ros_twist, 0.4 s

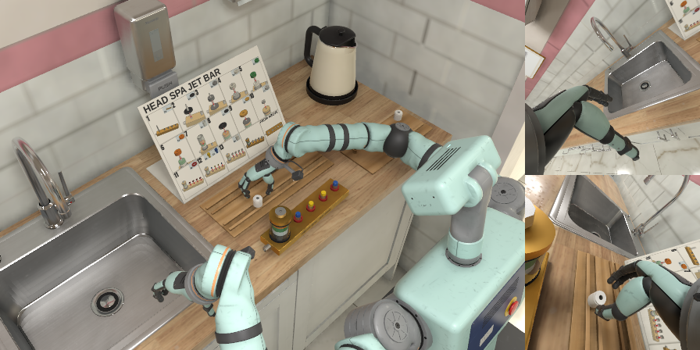R 599 82 64, 0 0 -100, 62 79 0, 42, tips 13 13 104, 20 67 105, 5 67 105. L 356 478 272, 0 1 -100, -91 -42 -1, 81, tips 13 10 103, 18 -89 104, 3 -90 105. Base. Camera -88 690 1118, 50 -46 -73, -68 -73 -1

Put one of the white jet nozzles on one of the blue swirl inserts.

right_twist: {linear: {x: 0.002, y: 0.002, z: -0.062}, angular: {x: 0.00, y: 0.00, z: 0.00}}
right_gripper: {position: 0.042}
right_thumb: {thumb_x: 0.000, thumb_y: 0.000, thumb_z: 0.000}
right_index: {index_x: 0.000, index_y: 0.000, index_z: 0.000}
right_middle: {middle_x: 0.000, middle_y: 0.000, middle_z: 0.000}
left_twist: {linear: {x: 0.000, y: 0.000, z: 0.000}, angular: {x: 0.00, y: 0.00, z: 0.00}}
left_gripper: {position: 0.081}
left_thumb: {thumb_x: 0.000, thumb_y: 0.000, thumb_z: 0.000}
left_index: {index_x: 0.000, index_y: 0.000, index_z: 0.000}
left_middle: {middle_x: 0.000, middle_y: 0.000, middle_z: 0.000}
cmd_vel: {linear: {x: 0.000, y: 0.000}, angular: {z: 0.000}}
